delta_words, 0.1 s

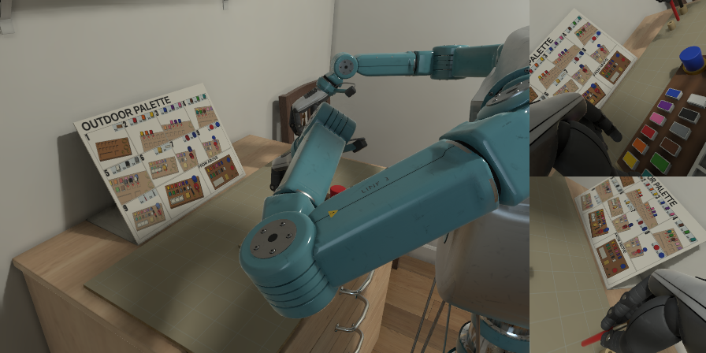R 117 424 1109, 0 100 1, -100 0 -9, 0, tips 15 37 124, 24 51 125, 7 54 125. L 52 423 715, 0 100 1, 63 1 -78, 28, tips 15 -17 124, 15 -77 125, 6 -44 74. Base. Camera 554, 0 45 89, 100 0 0

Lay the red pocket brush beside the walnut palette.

R right 22 up 2 near 43 ccw 8 close 1t500503499i500499500m500498499 L left 33 up 7 near 43 cw 1 close 1t500501500i500500500m500500500
